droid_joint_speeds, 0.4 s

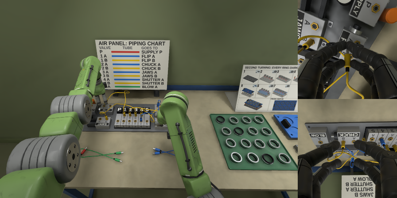R joints -20 -18 65 84 42 -135 -24, 521 -79 178, 42 0 -91, 0 100 0, 22, tips 19 -19 147, 18 19 146, -18 20 147, -18 -19 146. L joints 7 70 -4 24 36 -111 -130, 710 279 110, -1 1 -100, 93 36 0, 0, tips 18 4 148, 18 -8 148, -18 -11 147, -18 12 147. Torso joints 778. Base. Head 0 46. Camera 116 1 746, 70 0 -72, 0 -100 0

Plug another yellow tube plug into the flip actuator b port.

[0.00, 0.00, 0.00, 0.00, 0.00, 0.00, 0.00, 0.82, 0.000, 0.000, 0.000, 0.000, 0.000, 0.000, 0.000, 0.000, 0.000, 0.000, 0.000, 0.000, 0.10, -0.40, 0.35, 0.26, 0.37, -0.15, 0.37, 1.00, 0.000, 0.000, 0.000, 0.000, 0.000, 0.000, 0.000, 0.000, 0.000, 0.000, 0.000, 0.000, -0.001, 0.000, 0.000, 0.000, 0.00, 0.00]
